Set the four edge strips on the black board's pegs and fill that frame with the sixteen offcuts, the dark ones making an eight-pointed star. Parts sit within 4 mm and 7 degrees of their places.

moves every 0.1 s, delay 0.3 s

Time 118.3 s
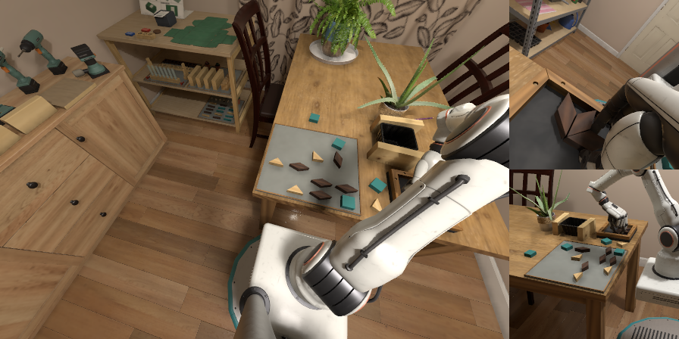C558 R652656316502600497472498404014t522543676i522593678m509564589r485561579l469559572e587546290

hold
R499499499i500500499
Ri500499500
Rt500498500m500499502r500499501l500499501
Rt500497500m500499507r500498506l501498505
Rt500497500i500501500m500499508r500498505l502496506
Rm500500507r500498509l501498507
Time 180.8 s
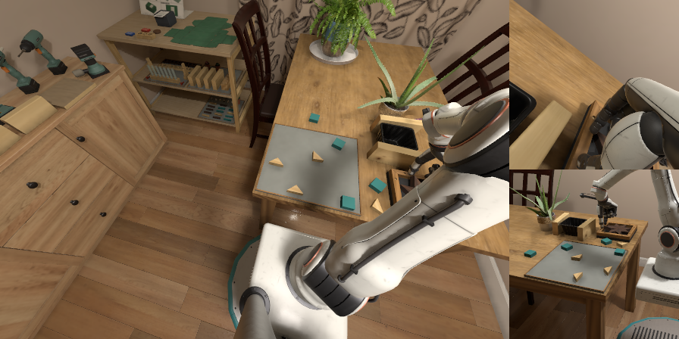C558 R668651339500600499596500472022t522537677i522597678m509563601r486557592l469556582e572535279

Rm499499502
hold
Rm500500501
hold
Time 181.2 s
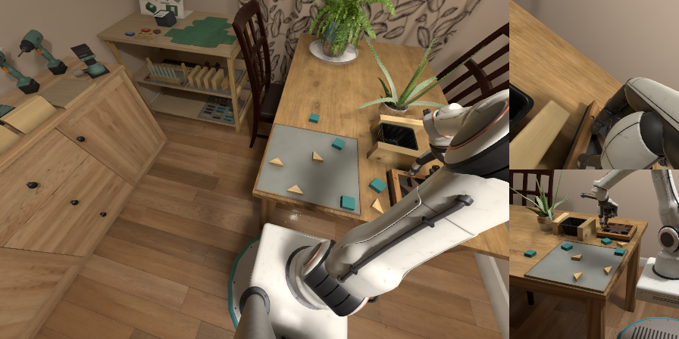C558 R668651338500600500596500472022t522537677i521597678m509562604r486557594l469556584e572535279

hold
R499493500
R498486498
R492480484
R486481471
R489487477
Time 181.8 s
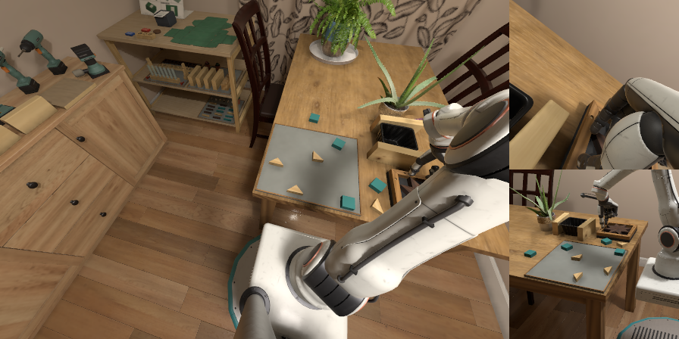C558 R668650338500600499596500472021t522537677i521597678m509562605r486557594l470555585e571535278

hold
hold
hold
hold
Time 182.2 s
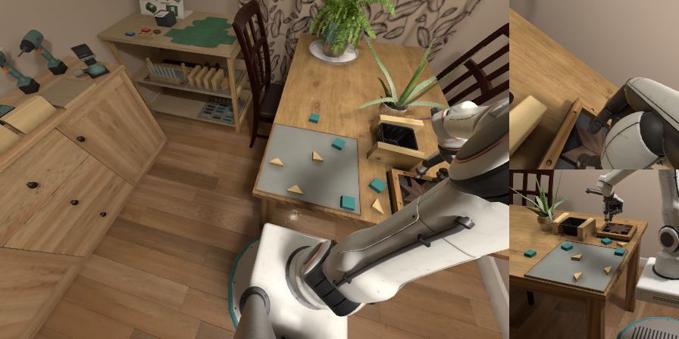C558 R664642331500600500596500472021t522537677i521597678m509562605r486557594l470555585e565531271

Rt499494502i501507502m499500506
Rt499479503i500522503m498502527
Rt500465501i504536501m498531558
Rt501462498i509537497m498577561
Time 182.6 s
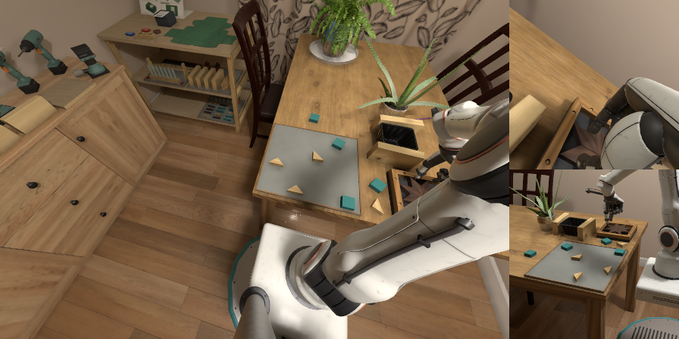C558 R664643330500600500596500472021t522537677i521597678m509562605r486557594l470555585e565531271

Rt501472497i507523497m501572537
Rt500483497i507513497m502544509
Rm502520500
hold
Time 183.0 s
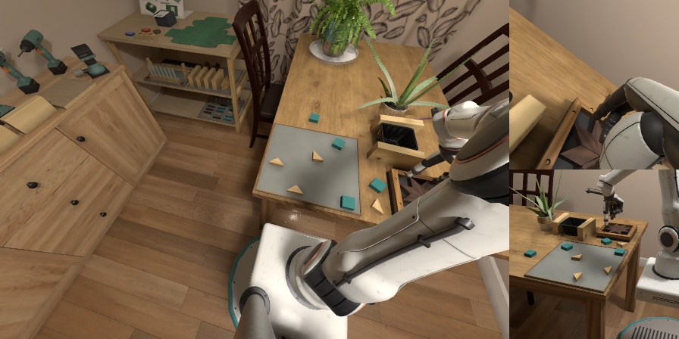C558 R664643330500600500596500472094t521501679i526635680m507598669r486557594l470555585e565531271

hold
hold
hold
hold
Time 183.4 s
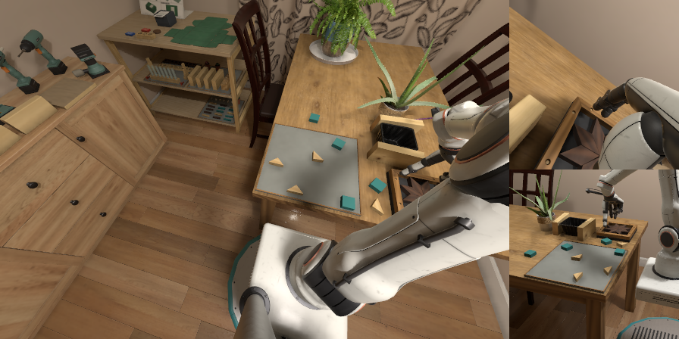C558 R664643330500600500596500472136t522484675i533648677m509648678r486557594l470555585e565531271

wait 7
R497499500t500503501i500499501
R488500503500501500500t500512502i500491501m500494500
R476500507500502500500t500517501i500486501m500488500
R463499513500504500500t500513500i501489500m500488500
R455499517500506500500t500510500i501490500m500488500
R453500520500506500500t500511500i500489500m500488500
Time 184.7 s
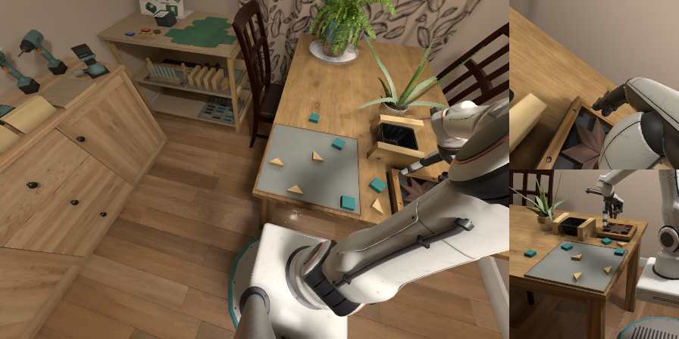C558 R662643331500600500596500471136t522489676i533645678m509647678r486557594l470555585e564531271

R452501523500506501500t500514500i500489500m500488500
R453501526500506502500t500512500i500489500m500488500
R455500529500506502500t500510500i500489500m500488500
R457500533500506502500t500509500i500489500m500488500
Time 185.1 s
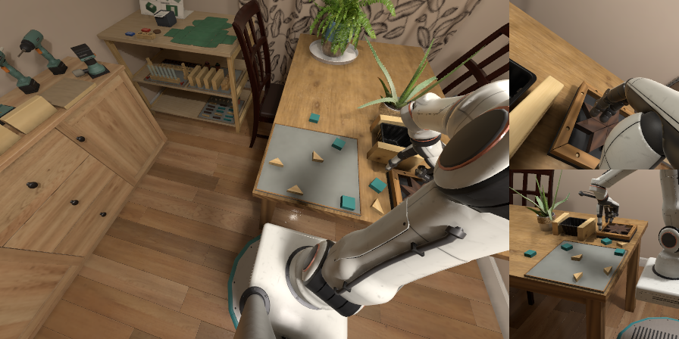C558 R644643338501600500593499464101t522507677i534628678m509630678r486557594l470555585e559530271

R459500535500505502500t500509500i500488500m500488500
R461500538500505502500t500499500i500499500m500499500
R461499541500506502500t500506499i500496499m500497499r500500497l500501498
R465500542500506502500t500502500i500497500m500496500r500499500l500501500
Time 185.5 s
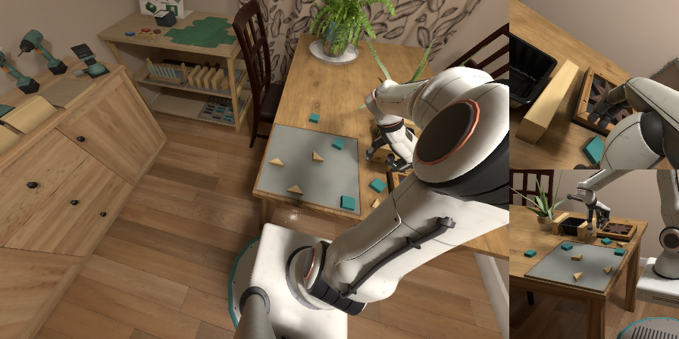C558 R625643351502600500589499455070t522522677i534613678m509614678r486557594l470555585e556531277

R467501543501506501500t500503500i500496500l500500501
R471504543501506501500t500502500m500499500r500500501l500500501
R475507540501505502500t500511499i499495499m500496499r500501497l500500497
R483512531500504502500t500501500i500499500m500499500r500501500l501500500
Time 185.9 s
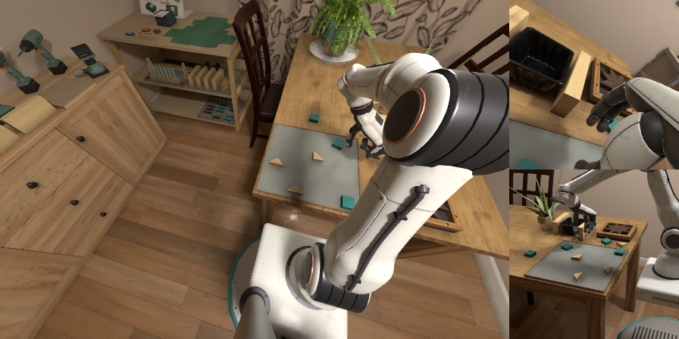C558 R608642368501600499585499447058t522527676i534606678m508607678r486557593l470556583e555535290

R490513521501503501500i500501500r500500501
R496509510
Rt500498500
hold
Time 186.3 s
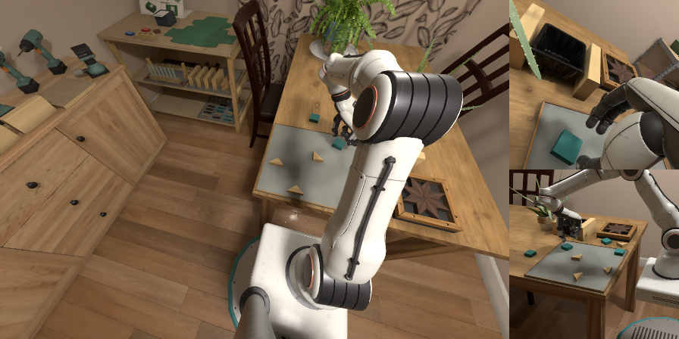C558 R599645383501600499581499441048t522534676i533602678m508603677r486557592l469556583e554544305

hold
hold
hold
hold
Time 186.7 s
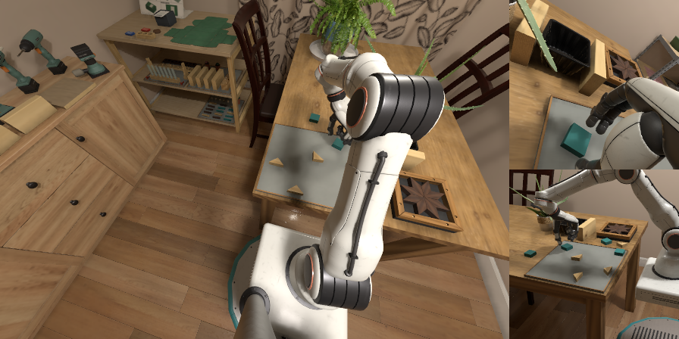C558 R597648387500600500580500439054t522529676i534604678m508604678r486557594l470556584e554546307

R501499499
hold
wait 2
R506503497
R511508496
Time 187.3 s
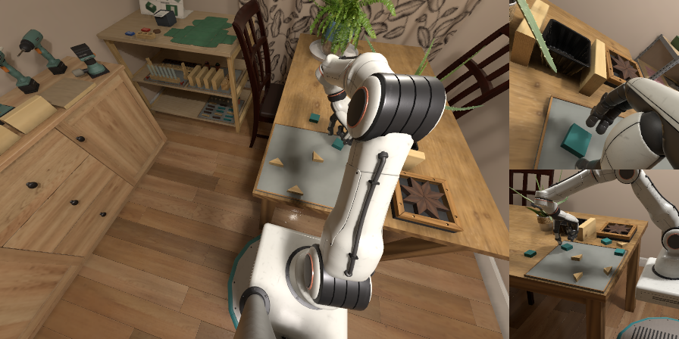C558 R597648387500600500580500440054t521529676i534604678m508604678r486557594l470556584e554546307

R512513497
R509514498
R505514498
R502513498500500500500
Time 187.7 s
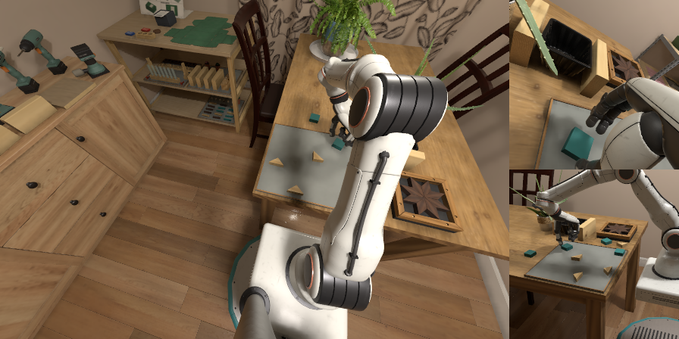C558 R600650386500600500580500440054t521529676i534604678m508604678r486557594l470556584e555547307

R500510499
R500507499
hold
R500501499
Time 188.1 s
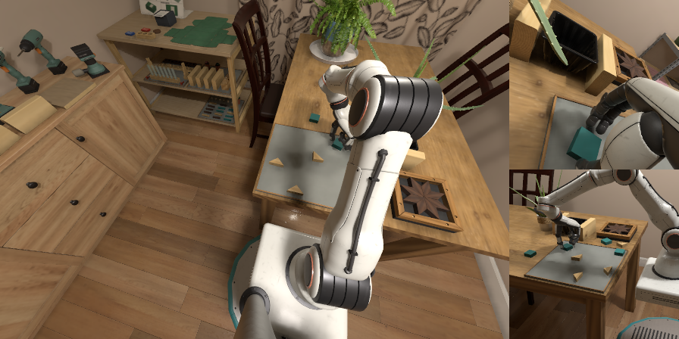C558 R602657386500600500580500440054t521529676i534604678m508604678r486557594l470556584e556548309

hold
Rt500504500i500496500m500495500
hold
Rt500504500i500496500m500495500
Rt500503500i500496500m500495500
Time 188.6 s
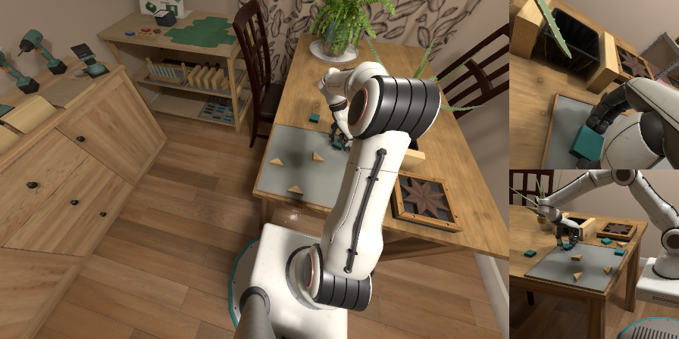C558 R602658386500600500580500440054t521529676i534604678m508604678r486557594l470556584e556549310

Rt500499500i500496500m501500500
Ri500499500
R500496499t500507499i500499500m500497499r500500499l500500499
R500490500t501515497i499496499m499493498r500500496l500500496
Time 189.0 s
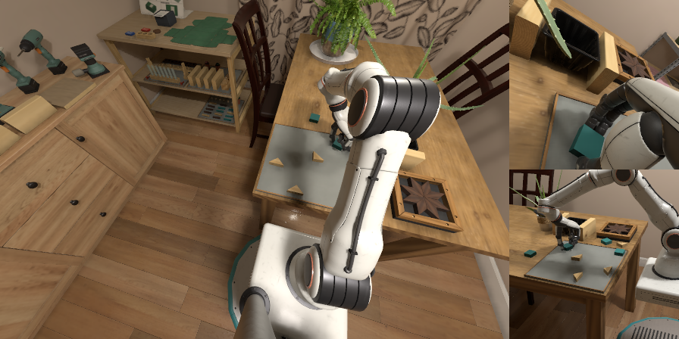C558 R602658386500600500580500440045t522532677i534599678m509598678r486557594l470556584e556549310

R500482500t501520496i499492498m499490497
R500474499t501518496r500500496l501501496
R500476498i499491498m500490497r500500496l501501496
R500488499r500500496
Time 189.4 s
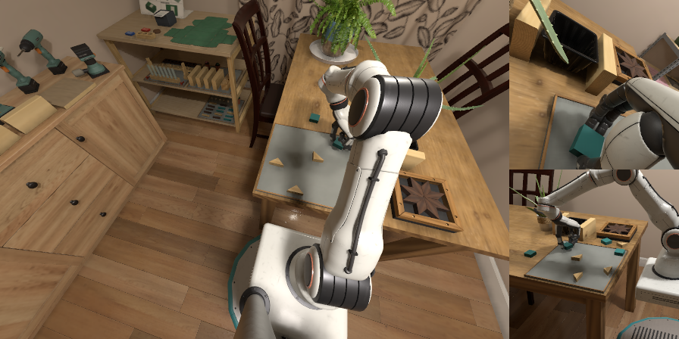C558 R602656386500600500580500440043t522534676i533598678m509598678r486557591l470556582e556548310

R500498499r500501496l500501497
Rr500501496l500501497
hold
R502497494500499500500r499501497l500501497
